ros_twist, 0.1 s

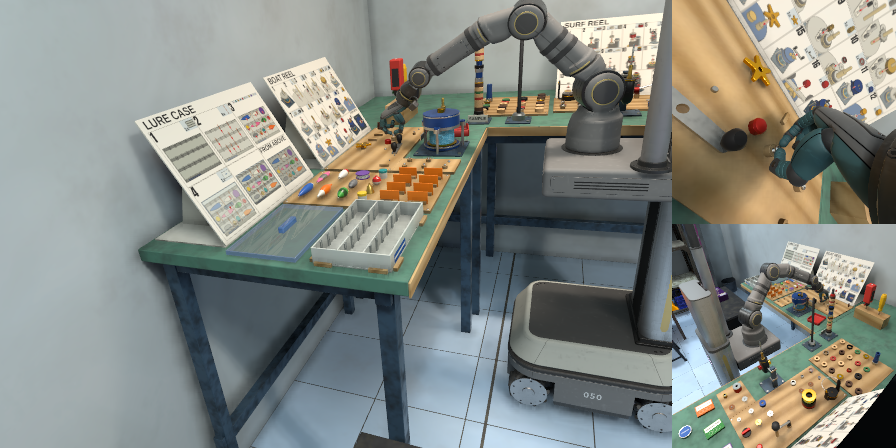R 630 -15 826, 0 -20 -98, 100 0 0, 0, tips 14 29 90, 16 45 92, 5 37 58. Base. Camera 167 1428 1223, 40 -82 -42, -91 -39 -11

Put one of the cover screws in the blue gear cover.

twist: {linear: {x: 0.000, y: 0.001, z: 0.018}, angular: {x: 0.00, y: 0.00, z: 0.00}}
gripper: {position: 0.000}
thumb: {thumb_x: 0.000, thumb_y: 0.000, thumb_z: 0.000}
index: {index_x: 0.000, index_y: 0.000, index_z: 0.000}
middle: {middle_x: 0.000, middle_y: 0.000, middle_z: 0.000}
cmd_vel: {linear: {x: 0.000, y: 0.000}, angular: {z: 0.00}}
